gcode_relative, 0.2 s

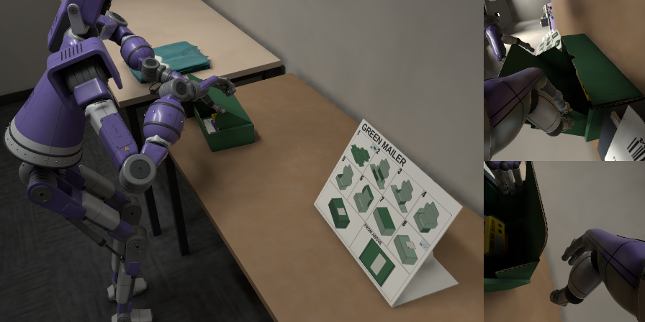R 481 -132 980, 66 -6 -75, 50 78 38, 59, tips 15 10 124, 21 84 125, 4 83 125, -12 84 121. L 458 113 893, 90 1 -44, -5 99 -9, 0, tips 15 -31 123, 21 -43 123, 4 -45 124, -13 -47 122. Base. Camera 137 -1655 1818, 20 80 -57, 96 -29 -7

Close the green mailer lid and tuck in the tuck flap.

T1 G91 G1 X3.0 Y15.7 Z8.5 A3.6 B3.9 C-5.4 S58.6
